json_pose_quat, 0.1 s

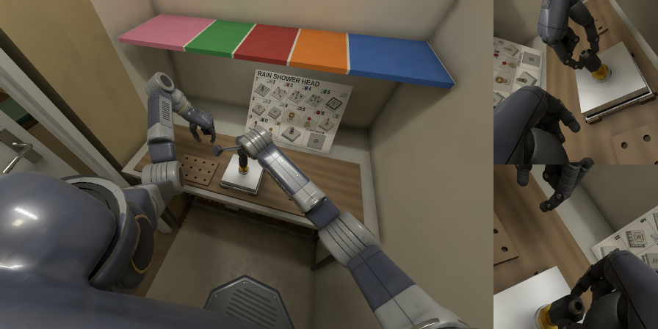R 514 219 133, 3 1 -100, 82 57 3, 15, tips 15 27 124, 15 69 125, 7 45 62, -10 43 56, -22 42 51. L 528 385 155, 0 0 -100, -31 95 0, 20, tips 15 -22 124, 15 -72 125, 6 -43 74, -10 -40 66, -21 -39 60. Camera 103 31 689, 56 23 -80, 39 -92 0
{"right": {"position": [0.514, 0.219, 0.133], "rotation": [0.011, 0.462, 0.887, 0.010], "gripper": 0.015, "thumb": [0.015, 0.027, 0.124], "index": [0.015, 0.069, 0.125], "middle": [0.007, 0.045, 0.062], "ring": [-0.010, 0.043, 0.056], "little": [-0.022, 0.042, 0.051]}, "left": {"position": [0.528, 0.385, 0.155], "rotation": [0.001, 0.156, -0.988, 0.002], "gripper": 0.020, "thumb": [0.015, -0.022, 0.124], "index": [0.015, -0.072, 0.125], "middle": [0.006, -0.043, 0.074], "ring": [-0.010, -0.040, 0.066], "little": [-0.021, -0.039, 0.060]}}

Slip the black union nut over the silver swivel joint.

{"right": {"position": [0.513, 0.219, 0.131], "rotation": [0.011, 0.462, 0.887, 0.011], "gripper": 0.000, "thumb": [0.017, 0.037, 0.122], "index": [0.017, 0.059, 0.123], "middle": [0.007, 0.044, 0.063], "ring": [-0.011, 0.043, 0.055], "little": [-0.021, 0.041, 0.052]}, "left": {"index": [0.015, -0.071, 0.125], "ring": [-0.010, -0.040, 0.067], "little": [-0.021, -0.039, 0.059]}}
